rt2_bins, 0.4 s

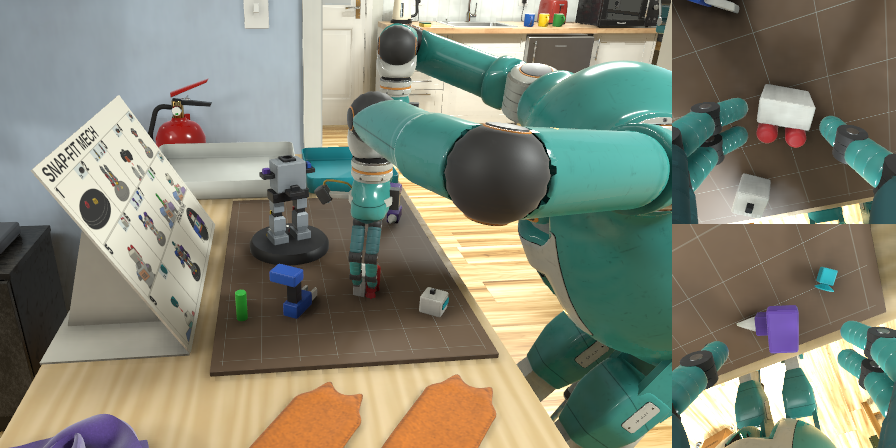R 372 -169 943, -1 0 -100, -27 -96 0, 82, tips 0 -50 145, 12 49 147, -12 48 147. L 439 133 882, 0 0 -100, -24 -97 0, 53, tips 0 35 146, 12 -34 147, -12 -35 147. Base. Camera 512 914 1302, -2 -91 -41, -100 2 1

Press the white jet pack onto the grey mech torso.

0 128 128 128 128 128 128 88 128 128 128 128 128 128 128 128 128 128 128 120 128 128 128 147 128 128 128 128 128 128 128 128 128 128 128 128
